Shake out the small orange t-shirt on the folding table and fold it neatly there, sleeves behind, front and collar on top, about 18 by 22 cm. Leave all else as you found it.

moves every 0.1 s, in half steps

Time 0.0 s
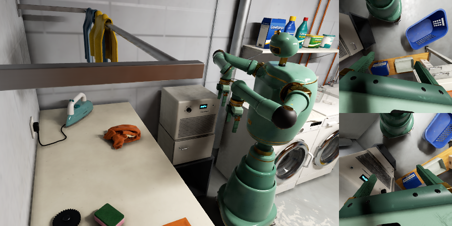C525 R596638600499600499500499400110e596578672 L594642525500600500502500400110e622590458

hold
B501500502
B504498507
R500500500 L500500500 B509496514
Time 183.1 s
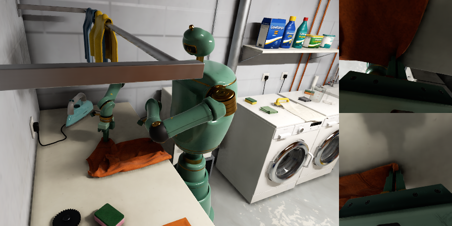C525 R424678525498600499516501599005e439603593 L490679535503600503457498590003e498621462

R501470496503494503495 L501490499507500501500
R504470493503492503500 L504488499507500501500
R504470490503490503500 L503486497508500503500
R504470487504490501500 L503488497508500503500
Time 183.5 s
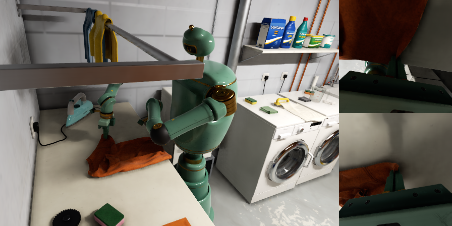C525 R424672523495600501509499600003e439598592 L490677535501600509457492590003e500621459

R507470484504488501500 L503490497510500501500
R509468483503488503500 L501490496511500503500
R510468476503486503500 L504488493510500504500
R514466466504482501500 L504488493510500504500
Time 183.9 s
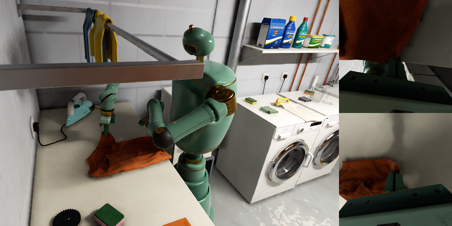C525 R426665519494600503499496600003e439594588 L491675534499599516457485589003e502623454

R517466460504480501500 L504490490511500503500
R516468459504480501500 L506492489513500504500
R517474460504480501500 L506492489513500504500
R519480459504480501500 L504492490513500504500
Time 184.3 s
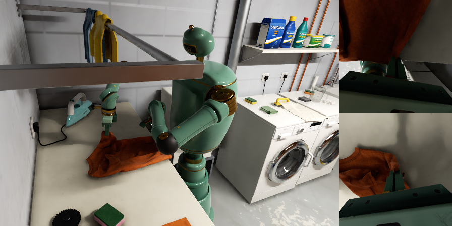C525 R430659510492599506484493598003e440589578 L492673531496597525458475587003e507625447

R519488459504478501500 L506494489514500503500
R519490459504476501500 L506494489514500503500
R520492458506476500500 L507494487513500504500
R521496459506478500500 L509498489514498506500
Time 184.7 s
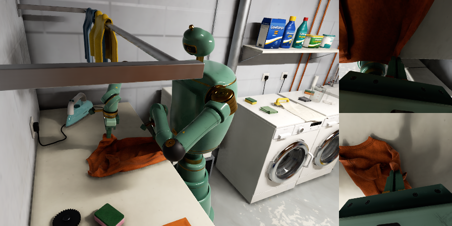C525 R434657500490599508467489594003e443587568 L493672529493593535459465584003e514627441

R520500460506478500500 L507500487514498506500
R520504460506478500500 L507500487513500504500
R520508460506478500500 L507500487511500506500
R520512460504478501500 L507502487511500506500
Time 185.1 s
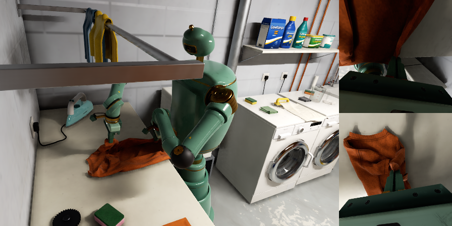C525 R438658492489599511452485586003e448587557 L494672526489589544460456580003e522630434

R520512460503480500500 L506504489511500506500
R520514463504482499500 L506504489511500506500
R516516468504484499500 L506504492510500504500
R514518472503484500500 L506504492511498503500
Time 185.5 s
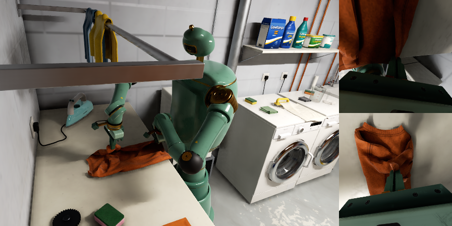C525 R441661484488598513442483580003e454590548 L495673524486586550462449577003e530632430

R514522475503484500500 L504506493511498503500
R513526476503486500500 L504508493510500504500
R511528477503488500500 L504508493508500506500
R510528479503488500500 L503506494508500506500
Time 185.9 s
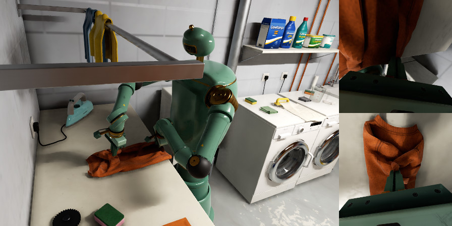C525 R444668478487598514433481572003e460594541 L496675522483581557463441572003e538634427

R507516487 L503504497506500503500
hold
hold
hold
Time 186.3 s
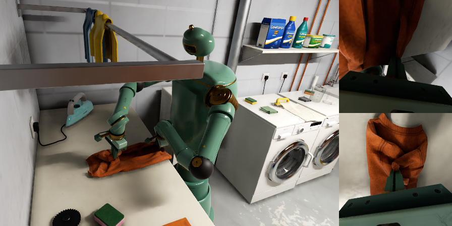C525 R445669477487598514432480570003e462596539 L496675521482580558463440571003e540635426

L500498500
hold
R501504499500498500500 L500502500501500501500
R501510496 L501506499506500503500
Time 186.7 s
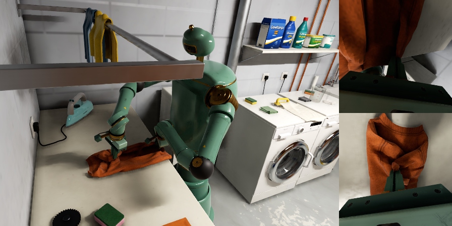C525 R445670477487598514431481570003e462596539 L496675521482579559464439571003e540635426

R501514496501498501500 L503508494507498501500
R501514496 L504508496507498501500
R501512496501498501500 L504506499506500503500
R503508497 L503504497506500503500
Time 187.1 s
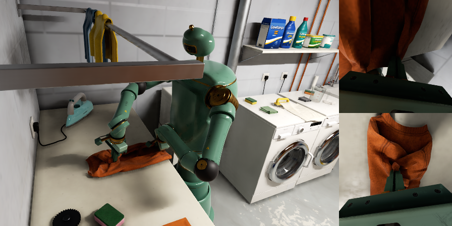C525 R445673476486598515431479569003e465599537 L497677520480576562464435567003e545636425

R501504499
R501502499 L500500497
hold
R500500500
hold
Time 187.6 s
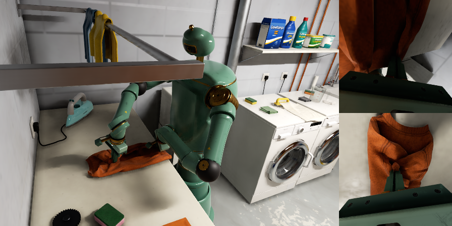C525 R445673476486598515431479569003e466599537 L497677520480575563464434567003e547636425

hold
R501498501501498501515 L500500503500502500515
R503498503501498501516 L501500504
L501498504
R500500500500500500511 L503500500500500500510
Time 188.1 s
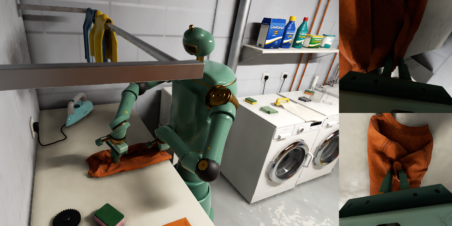C525 R445673476485598516430478568019e466599537 L497677520480575563465434567017e546636425

R500498497499500499500 L503496497
R501498496497500497510 L503498494499500499509
R500496497496500499500 L503494494496500499500
R501496499496500499503 L503494492496500499504
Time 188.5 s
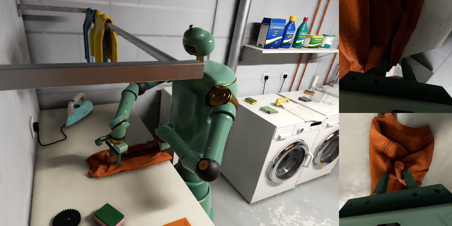C525 R446673475486598514430480569040e465599537 L497675519480575563465435568034e546635424

R501492499496500499500 L503488492496500499500
R501486501496502499500 L506484492496500499500
R501480501496504499500 L506480489494500497500
R499478501494504497503 L507478484493500496503
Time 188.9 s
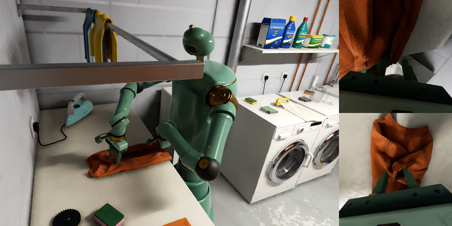C525 R446671475487599511430483570043e462597539 L498673518481577561465437569037e545632422

R499476501494506497500 L509476483490500496500
R500472500494508497500 L510474482490500496500
R499470501494508497500 L507472479489500494500
R497470506496508499500 L506470475486500494503
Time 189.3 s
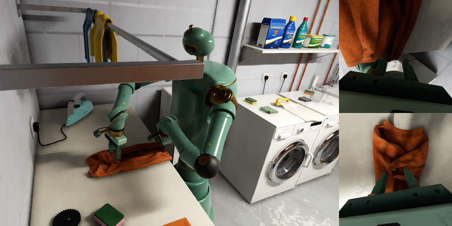C525 R445665475490599507434488574046e459594542 L500667513484583554462444574040e543627420

R494466508494510500500 L504466473483502494500
R491464511493512499500 L503462469482502493500
R489462514493512496500 L503458466480500491500
R490464516494512497500 L500460466479500493500
